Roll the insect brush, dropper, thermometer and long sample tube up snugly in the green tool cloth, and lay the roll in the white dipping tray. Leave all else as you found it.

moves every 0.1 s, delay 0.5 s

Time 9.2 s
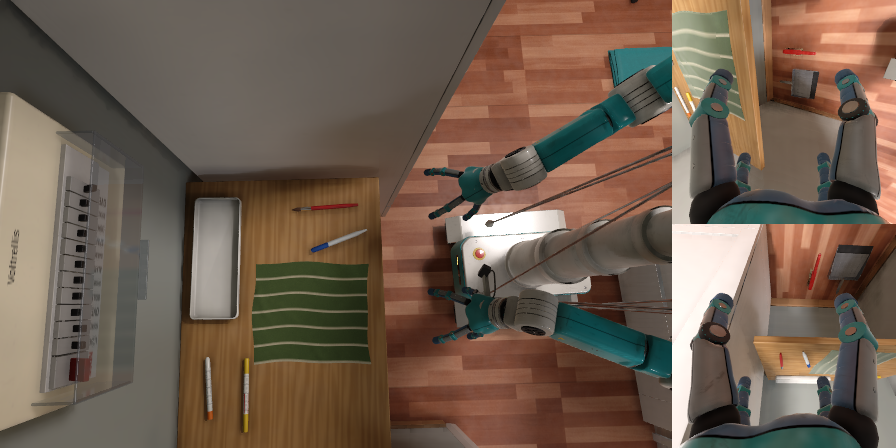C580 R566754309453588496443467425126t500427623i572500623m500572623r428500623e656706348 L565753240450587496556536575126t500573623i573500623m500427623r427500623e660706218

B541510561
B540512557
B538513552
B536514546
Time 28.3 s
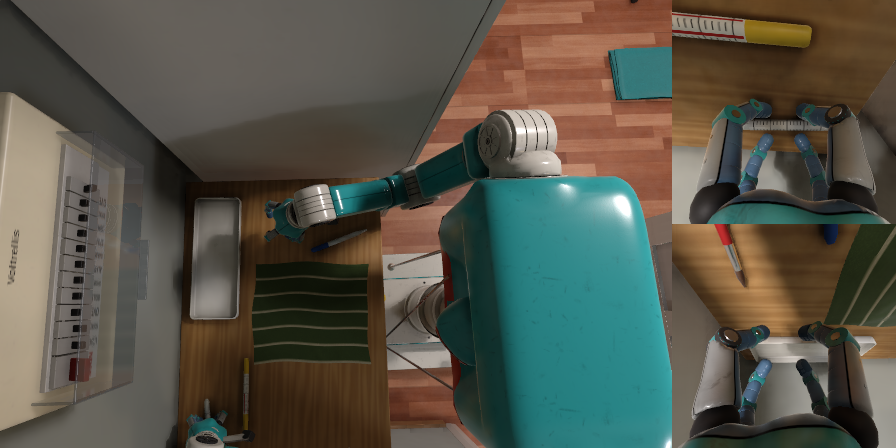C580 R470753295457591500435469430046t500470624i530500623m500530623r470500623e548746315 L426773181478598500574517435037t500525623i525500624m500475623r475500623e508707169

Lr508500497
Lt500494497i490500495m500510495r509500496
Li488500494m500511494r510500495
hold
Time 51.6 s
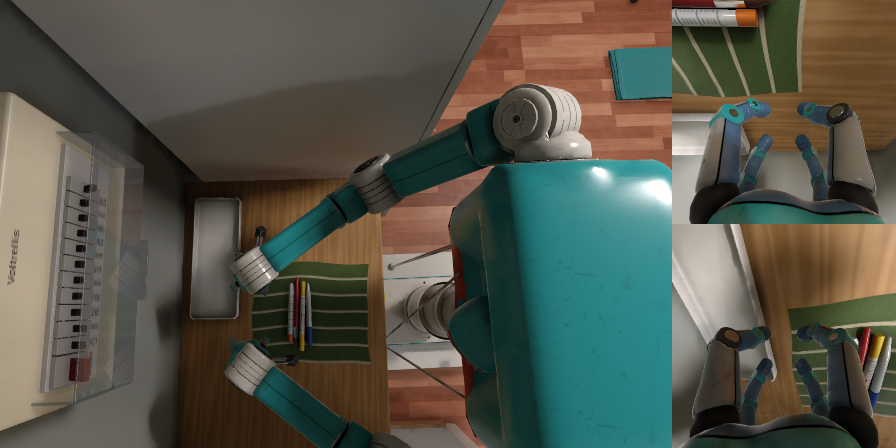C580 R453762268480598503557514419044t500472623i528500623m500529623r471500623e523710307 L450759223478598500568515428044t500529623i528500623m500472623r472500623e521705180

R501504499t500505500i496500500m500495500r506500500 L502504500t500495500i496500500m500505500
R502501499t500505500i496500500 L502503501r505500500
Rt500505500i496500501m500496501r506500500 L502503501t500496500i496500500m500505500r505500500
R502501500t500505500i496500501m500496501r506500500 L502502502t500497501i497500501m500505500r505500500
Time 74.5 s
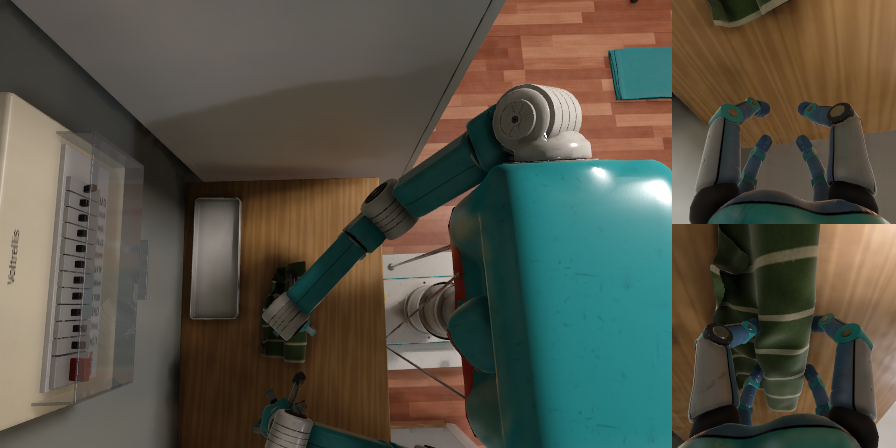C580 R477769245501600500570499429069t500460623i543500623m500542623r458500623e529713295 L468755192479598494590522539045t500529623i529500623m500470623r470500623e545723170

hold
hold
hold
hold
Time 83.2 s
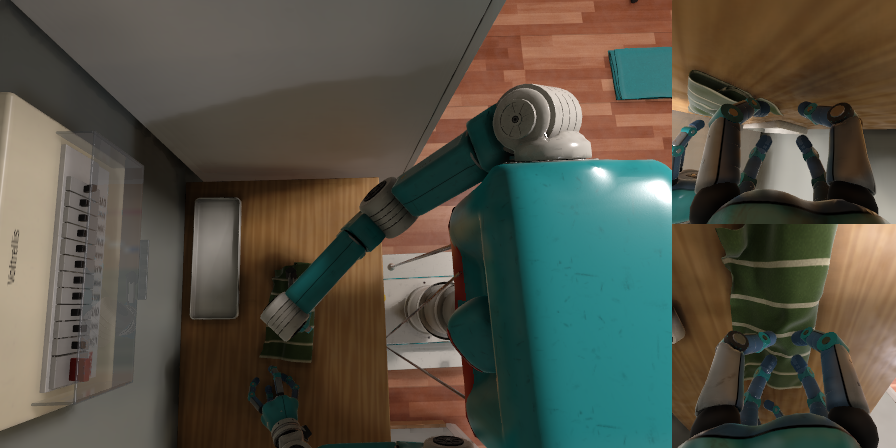C580 R478765245501600500570499429028t500479623i520500623m500521623r479500623e529712296 L463766207465569563477559423045t500529623i529500623m500470623r470500623e553726173

hold
hold
hold
R503499500500502500500t500491500i509500500m500509500r491500500
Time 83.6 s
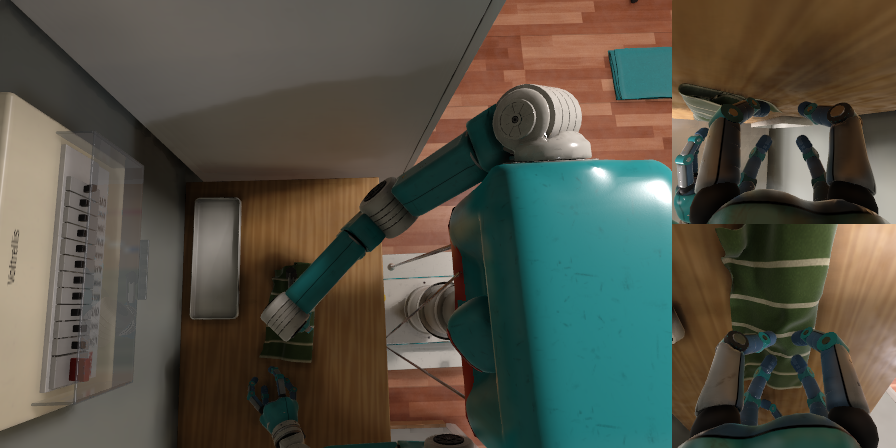C580 R478765245501600500570499429028t500479623i520500623m500521623r479500623e529713296 L462766207462564566463555425045t500529623i529500623m500470623r470500623e554726174

R505500500500503500500t500483500i517500500m500517500r483500500
R507502500500504500500t500476500i524500500m500524500r476500500
R506503501500504500500t500474500i527500500m500527500r473500500
R504504501t500479500i523500500m500523500r477500500
R501506501
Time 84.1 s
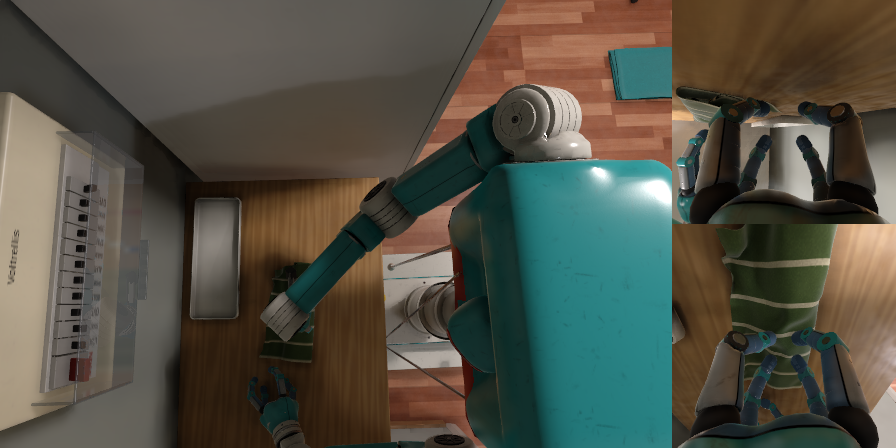C580 R478765245501600500570499429029t500479623i521500623m500521623r479500623e529712296 L462766207461564566462555425045t500529623i529500623m500470623r470500623e554727174

R500509501
R500511500
R501512500
R501511500
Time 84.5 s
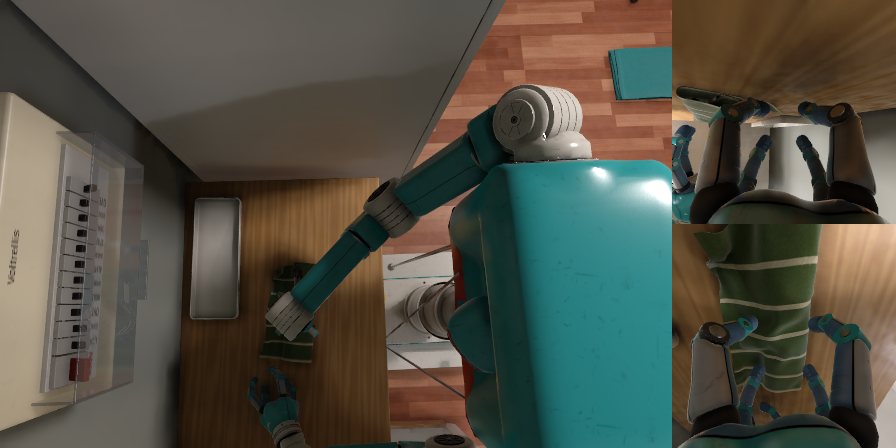C580 R480766245501600500566499425082t500451623i547500624m500547624r453500624e531714296 L462766207461564566462555425045t500529623i529500623m500470623r470500623e554727174

R501509500
R500505499
R500502500
hold
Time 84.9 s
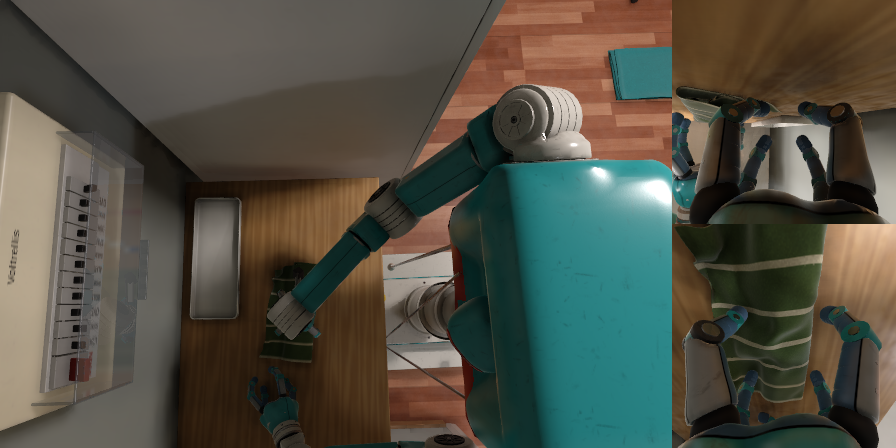C580 R480771245501600500566499425101t500443623i557500624m500557624r443500624e531714296 L462766207461564566462555425045t500529623i529500623m500470623r470500623e554727174

hold
Rt500506500i497500500m500497500r503500500
Rt500514500i489500500m500489500r511500500
hold
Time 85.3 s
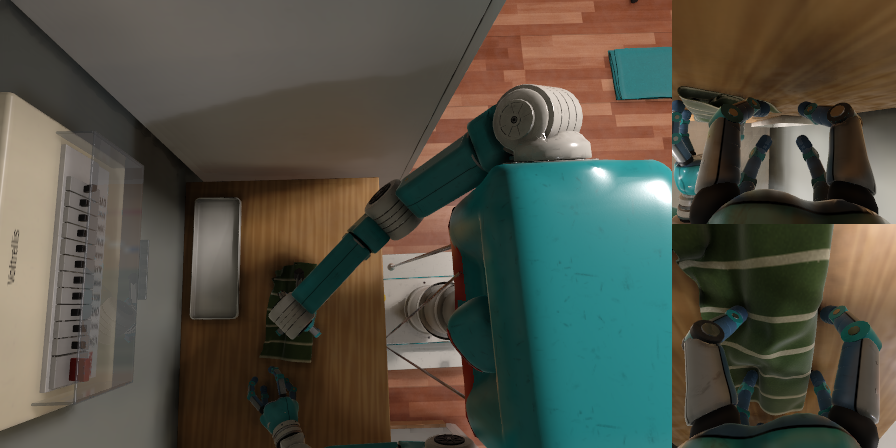C580 R480775245501600500566499425101t500443623i557500624m500557623r443500624e531714295 L462766207461564566462555425045t500529623i529500623m500470623r470500623e554727174

Ri489500500m500489500r512500500
Ri489500500m500489500r512500500
Rt500502500i488500500m500488500r512500500
Rt500503500i488500500m500488500r512500500
Rt500509500i488500500m500495500r512500500
Rt500512500i500500499m500500499r500500499
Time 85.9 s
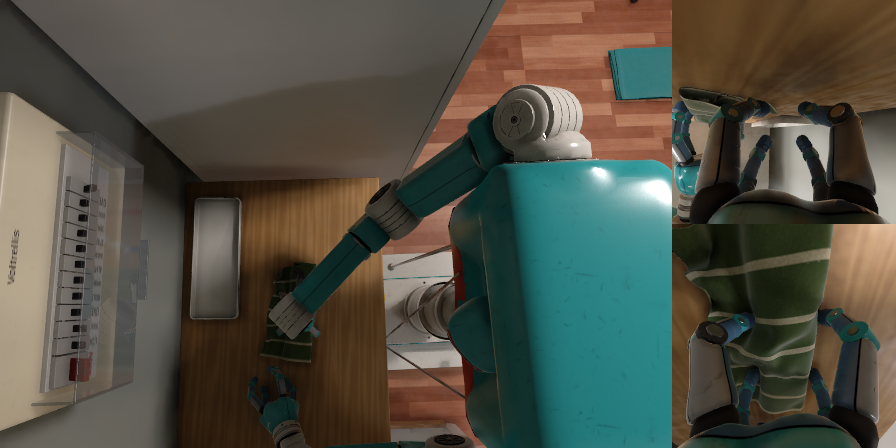C580 R480775245500600500566499425083t500454623i551500623m500550623r449500623e531714295 L462766207461564566462555425045t500529623i529500623m500470623r470500623e554727174

Rt500507499i499500499m500499499r501500499
Rt500505499i492500499m500491499r506500499
hold
Ri491500499m500491499
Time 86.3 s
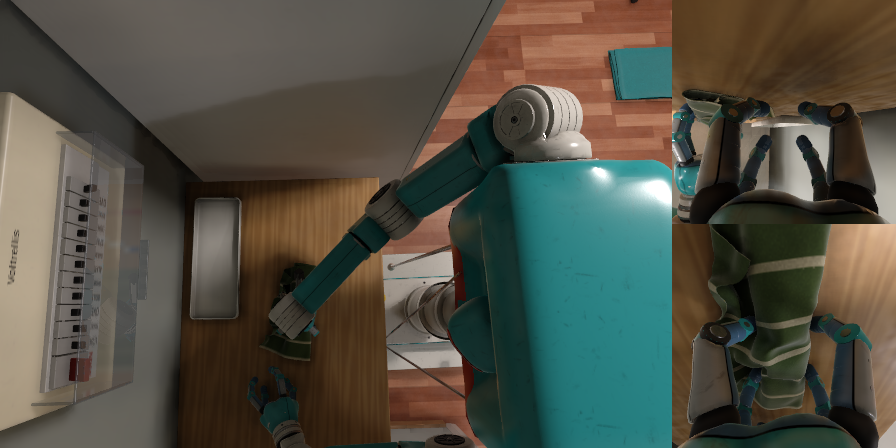C580 R480775245501600500566499425072t500457623i542500624m500542624r456500623e531714295 L462766207461564566462555425045t500529623i529500623m500470623r470500623e554727174

hold
hold
hold
hold
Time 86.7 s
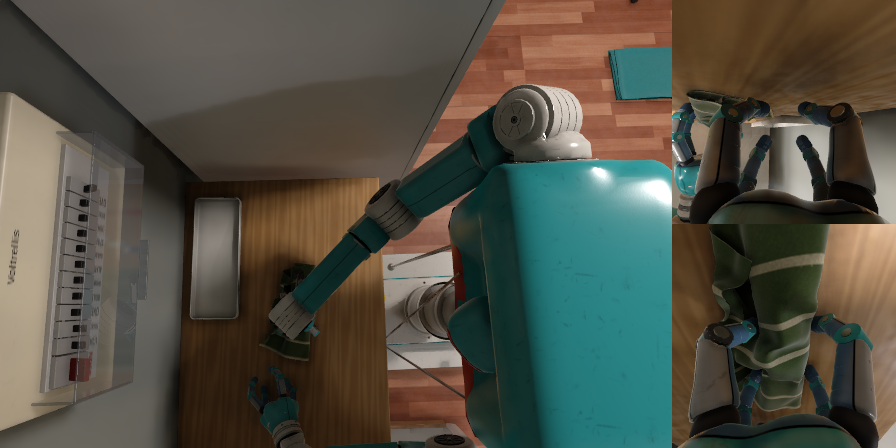C580 R480775245501600500566500425071t500459624i543500623m500543623r458500623e531714295 L462766207461564566462555425045t500529623i529500623m500470623r470500623e554727174

hold
hold
hold
hold
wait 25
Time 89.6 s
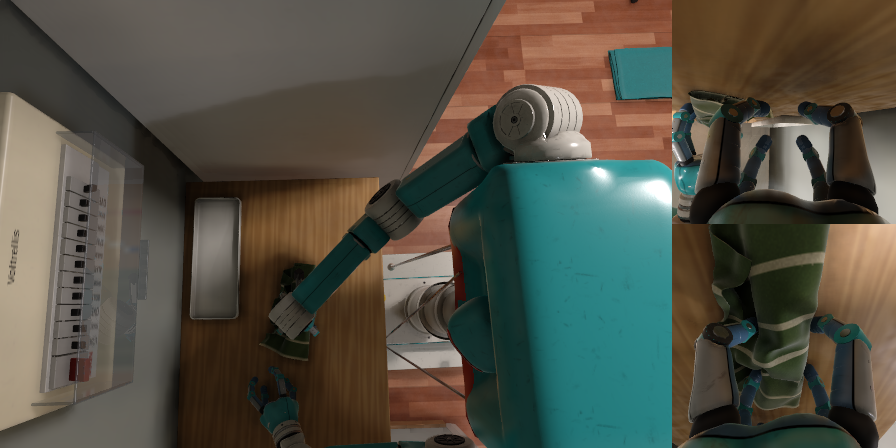C580 R480775245501600500566499425069t500459624i542500623m500541623r458500623e531714295 L462766207461564566462555425045t500529623i529500623m500470623r470500623e554727174

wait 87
R501497501
R500492502
R495483504500500501500
R489477507500500502500
R480478513500499503500
R472481521500499504500
R467487529500498506500i492500499m500493499r506500499
R465491532500498507500t500504499i494500499m500495499r505500499
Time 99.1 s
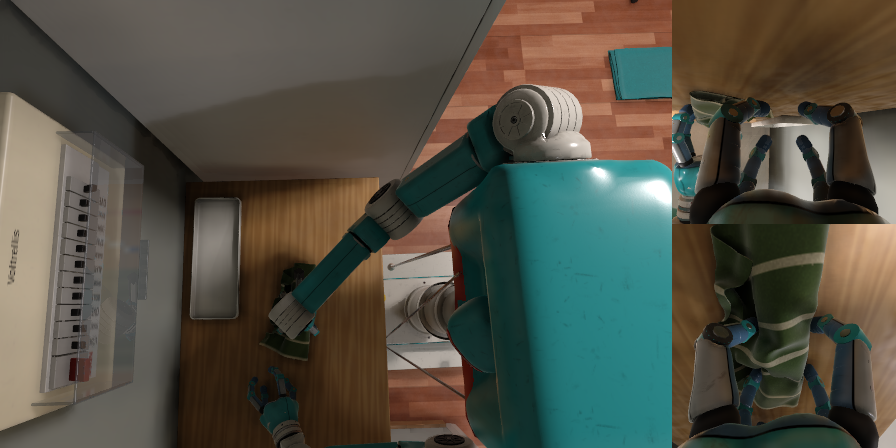C580 R480774245501600500566499425069t500459624i542500623m500541623r458500623e531714295 L462766207461564566462555425045t500529623i529500623m500470623r470500623e554727174

R502499499500500500500t500503500i498500501m500498501r502500501
Rt500511500i491500501m500491501r509500501
Rt500511501i490500501m500490501r510500501
Rt500511500i490500500m500489500r512500500
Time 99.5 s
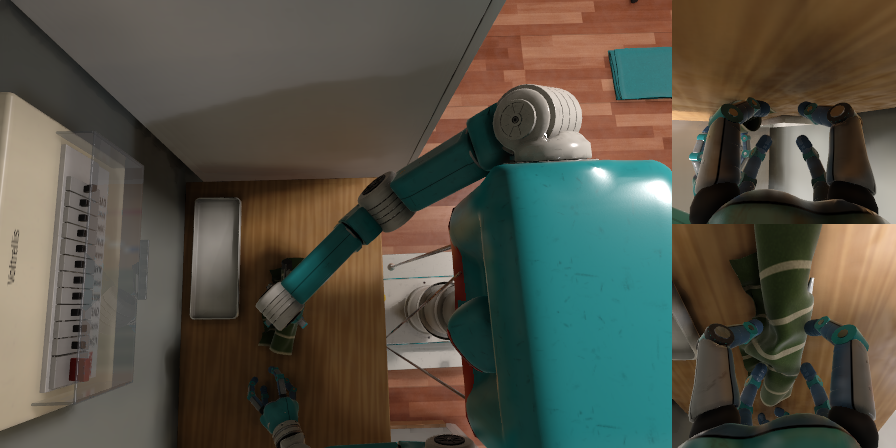C580 R471765251496600500567502426060t500462623i536500623m500536622r462500623e527712300 L462766207461564566462555425045t500529623i529500623m500470623r470500623e554727174

Rt500503499i495500499m500495499r505500499
Rt500504499i493500498m500494498r507500498
Rt500503499i494500498m500494498
R496498497500501501500t500502499i497500499m500497499r503500499 L497498500
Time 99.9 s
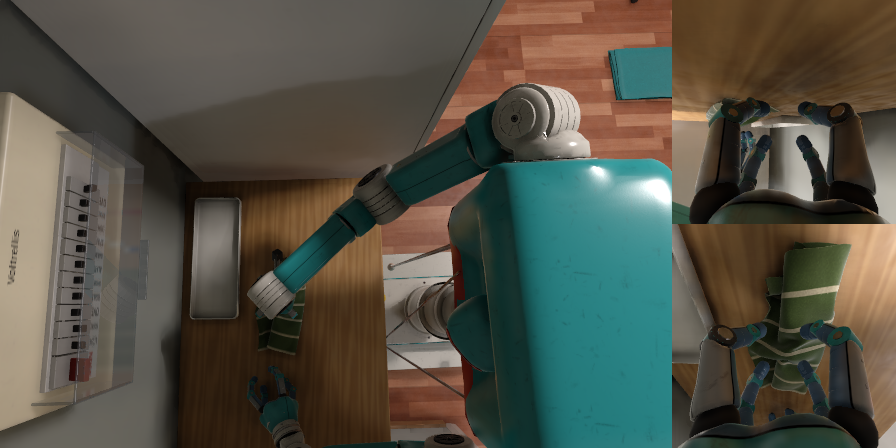C580 R468765254494600500568504426050t500468623i531500623m500532623r467500623e526712302 L462766207461564566462555425045t500529623i529500623m500470623r470500623e554727174

R489498493500501503500t500497501i504500501m500504501r497500501 L491498500
R480498489500502506500t500493501i510500501m500509501r492500501 L483498499
R474498486501503508500t500493501i510500501m500510501r492500501 L478498499
R476497487501503508500i507500501m500507501r494500501 L475497499
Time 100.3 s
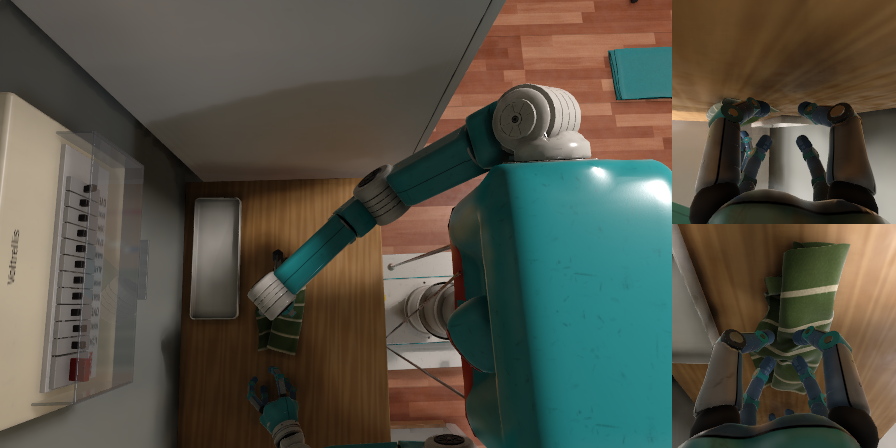C580 R468765254494600500567504426031t500477622i521500622m500522622r477500622e526712302 L462766207461564566462555425045t500529623i529500623m500470623r470500623e554727174

R481497490500502507500 L475496498
R489497494500501504500 L479497498
L483498499
R500498499 L490498500
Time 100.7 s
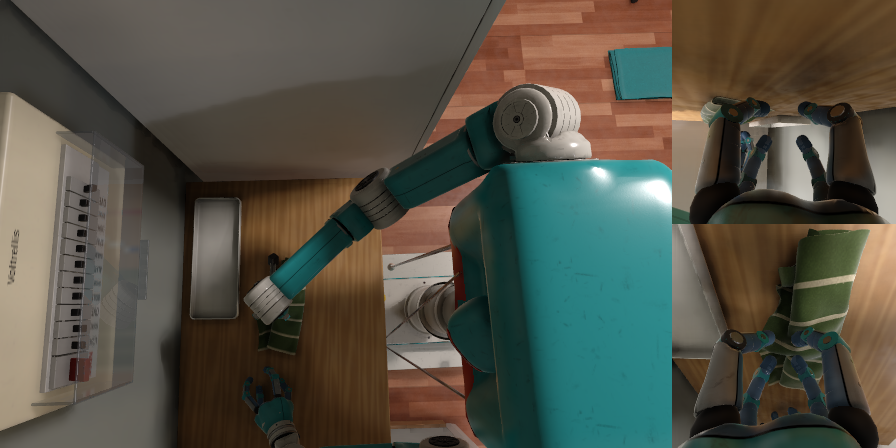C580 R463765252490599500566507425033t500476623i522500622m500522622r477500622e523709299 L458766207461564566462555425045t500529623i529500623m500470623r470500623e550725173

hold
R501498500
hold
hold
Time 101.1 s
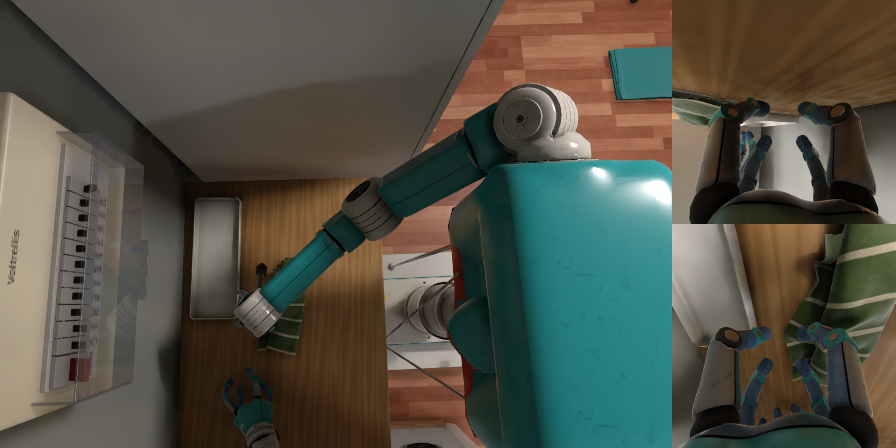C580 R454764248481598502562514423044t500472623i528500623m500529623r472500623e519703293 L447766207461564567462555425045t500529623i529500623m500470623r470500623e539719172

R500506500
R500517500
R500519500
R500515500
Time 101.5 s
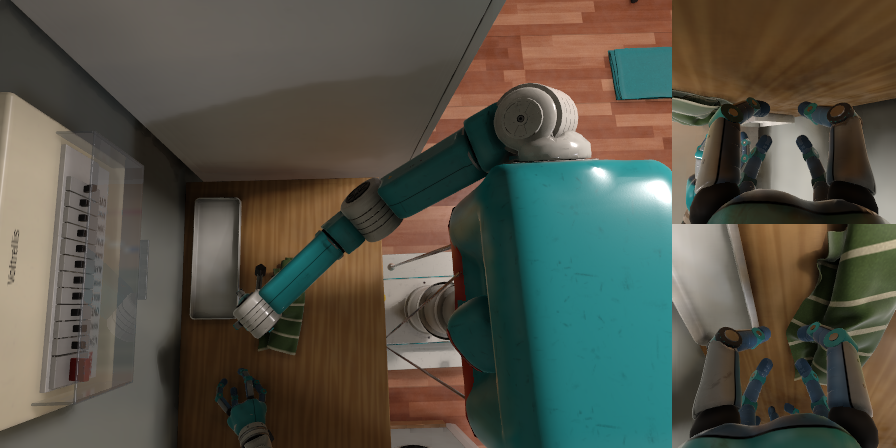C580 R454764247480598502562514423044t500472623i528500623m500529623r472500623e519703293 L445766207461564566462555425045t500529623i529500623m500470623r470500623e536717172

R501510500
R501507500t500501500i498500500m500499500r502500500
R501504500t500505500i495500500m500495500r505500500
Rr505500500
R502502501t500505500i496500500m500496500r505500500
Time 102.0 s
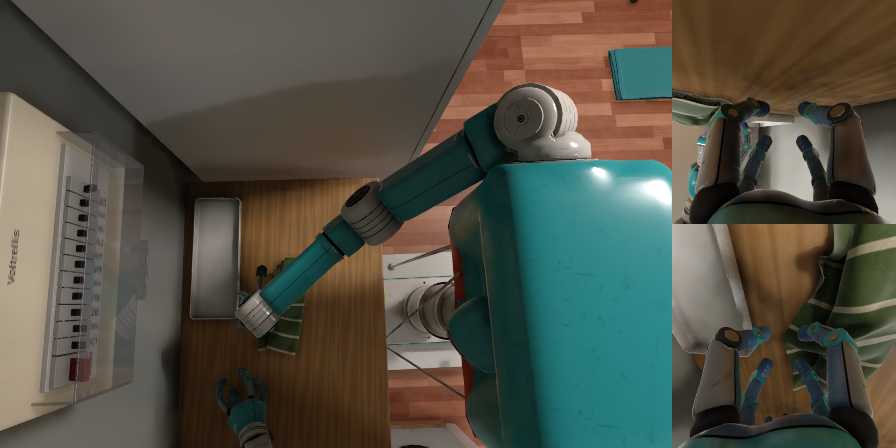C580 R454770247481598502562514423044t500472623i528500623m500529623r472500623e519702290 L445766207461564566462555425045t500529623i529500623m500470623r470500623e536717172

R503502501t500505500i496500500m500496500r505500500
R504502501t500505500i496500501m500496501r505500500
R504502502t500505500i497500501m500497501r505500500
R504501502t500505500i497500501m500497501r506500500
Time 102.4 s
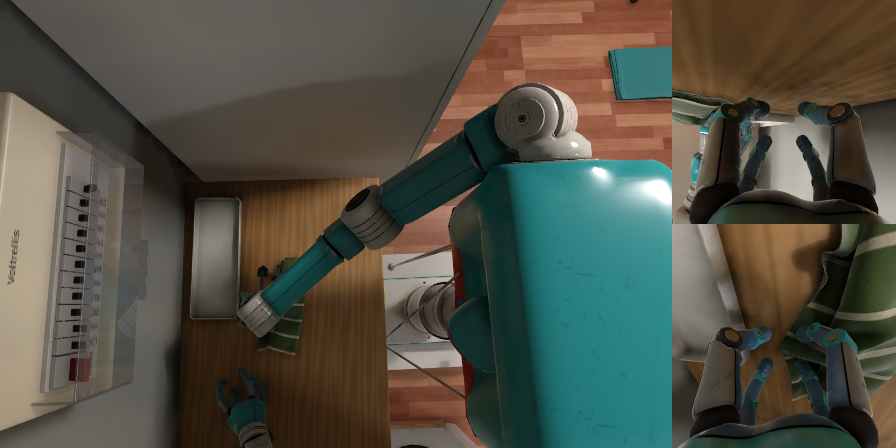C580 R454774247480598502563514423041t500473623i526500623m500527623r473500623e519701289 L445766207461564566462555425045t500529623i529500623m500470623r470500623e536717172

Rt500505500i497500501m500497501r506500500
R503501501t500505500i497500501m500497501r506500500
R503501501t500505500i497500501m500497501r506500500
R503501501t500505500i496500501m500497501r506500500
